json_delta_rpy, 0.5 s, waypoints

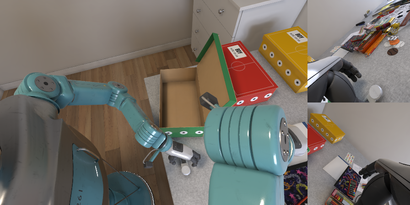R 585 -66 404, 0 0 -100, 100 0 0, 96, tips 15 -12 123, 21 106 124, 4 106 125. L 453 33 78, 2 -15 -99, -96 28 -7, 62, tips 15 -8 124, 21 -85 125, 4 -85 125. Camera 393 -136 784, 1 57 -82, 97 -20 -13

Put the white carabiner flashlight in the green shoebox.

{"right": {"position": {"x": 0.1, "y": -0.1, "z": 0.0}}, "left": {"position": {"x": 1.7, "y": -19.1, "z": -51.1}, "rotation": {"roll": -0.1, "pitch": -0.1, "yaw": -1.4}, "grip": 0.57, "thumb": {"thumb_x": 0.0, "thumb_y": -6.0, "thumb_z": 0.0}, "index": {"index_x": 0.0, "index_y": 6.0, "index_z": 0.0}, "middle": {"middle_x": 0.0, "middle_y": 5.5, "middle_z": 0.0}}}
